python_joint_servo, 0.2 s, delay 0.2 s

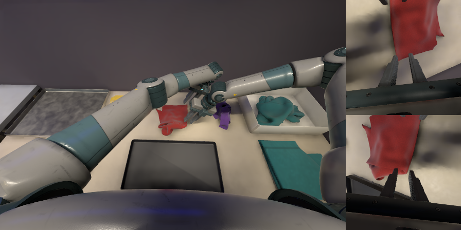R joints 92 36 -123 114 -98 37 -102, 514 -79 64, 0 41 -91, 0 -91 -41, 29. L joints 70 -16 -82 43 54 -105 -122, 654 -80 65, 0 41 -91, -1 91 41, 29. Torso joints 767. Base. Camera 129 -1 680, 56 2 -83, 3 -100 0
right.servo_j([1.597, 0.621, -2.142, 1.994, -1.711, 0.638, -1.773])
right.gripper.move(0.029)
left.servo_j([1.217, -0.286, -1.428, 0.743, 0.940, -1.833, -2.132])
left.gripper.move(0.029)
torso.move(0.767)
base.move(0.000, 0.000, 0.000)

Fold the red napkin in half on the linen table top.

right.servo_j([1.751, 0.522, -2.161, 2.039, -1.640, 0.821, -1.657])
right.gripper.move(0.037)
left.servo_j([1.278, -0.028, -1.361, 1.135, 1.130, -1.855, -1.835])
left.gripper.move(0.036)
torso.move(0.766)
